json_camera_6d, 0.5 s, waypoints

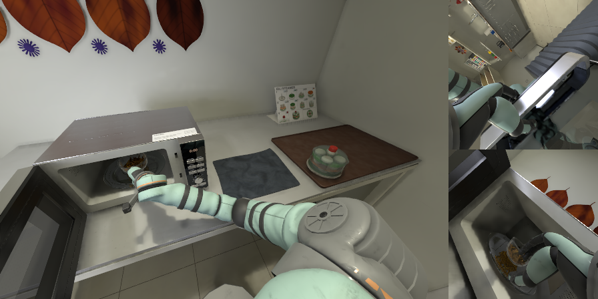R -333 120 571, -38 46 80, -60 -78 17, 35, tips 13 16 105, 18 63 105, 4 63 106. L -404 353 208, 82 -28 50, -56 -50 66, 24, tips 13 -21 104, 17 -58 105, 3 -58 105. Base. Head -38 36. Camera 1569, 1 -81 -59
{"right": {"position": [-0.333, 0.120, 0.571], "rotation": [-0.705, 0.421, -0.571, -0.601, -0.782, 0.166], "gripper": 0.035, "thumb": [0.013, 0.016, 0.105], "index": [0.018, 0.063, 0.105], "middle": [0.004, 0.063, 0.106]}, "left": {"position": [-0.404, 0.353, 0.208], "rotation": [-0.065, 0.823, 0.564, -0.565, -0.497, 0.659], "gripper": 0.024, "thumb": [0.013, -0.021, 0.104], "index": [0.017, -0.058, 0.105], "middle": [0.003, -0.058, 0.105]}, "base": [0.000, 0.000, 0.000], "head": [-0.664, 0.630]}

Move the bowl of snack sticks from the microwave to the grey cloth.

{"right": {"position": [-0.370, 0.078, 0.638], "rotation": [-0.703, 0.421, -0.573, -0.601, -0.782, 0.163], "gripper": 0.035, "thumb": [0.013, 0.015, 0.105], "index": [0.018, 0.064, 0.105], "middle": [0.004, 0.063, 0.106]}, "left": {"position": [-0.404, 0.354, 0.208], "rotation": [-0.065, 0.823, 0.564, -0.565, -0.496, 0.659], "gripper": 0.024, "thumb": [0.013, -0.021, 0.104], "index": [0.017, -0.058, 0.105], "middle": [0.003, -0.058, 0.105]}, "base": [0.000, 0.000, 0.000], "head": [-0.664, 0.630]}
